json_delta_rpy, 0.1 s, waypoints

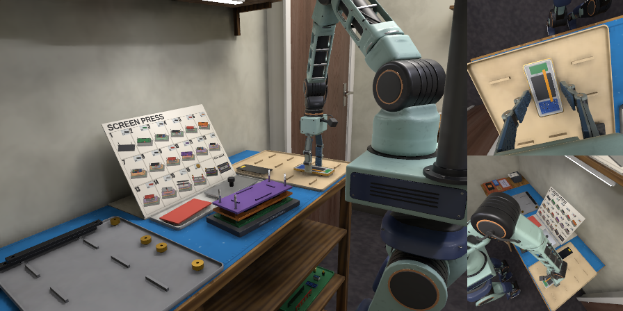R 384 -298 35, 0 0 -100, 1 100 0, 75. Base. Camera -134 818 430, 60 -75 -28, -79 -61 -5

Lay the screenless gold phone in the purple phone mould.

{"arm": {"position": {"x": -0.1, "y": -0.8, "z": 0.3}, "rotation": {"roll": 0.0, "pitch": 0.1, "yaw": -0.5}, "grip": 0.37}, "base": {"forward": 0.1, "left": -0.1, "turn_left": 0.0}}
